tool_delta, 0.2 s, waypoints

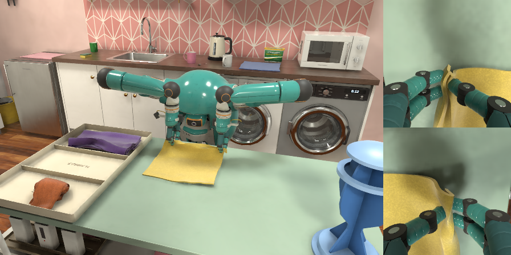R -76 558 1093, 1 100 3, 29 -3 96, 0, tips 0 -9 143, 12 9 145, -12 9 145. L 130 556 1028, 0 100 2, -30 2 -95, 2, tips 0 9 143, 12 -11 146, -12 -10 145. Base. Camera 1408, 0 41 91, 100 -1 0

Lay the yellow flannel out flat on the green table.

R500503500500500500499t500513494i500489495m500488495 L500497500500500500498t500486493i500513494m500512495 B500500500
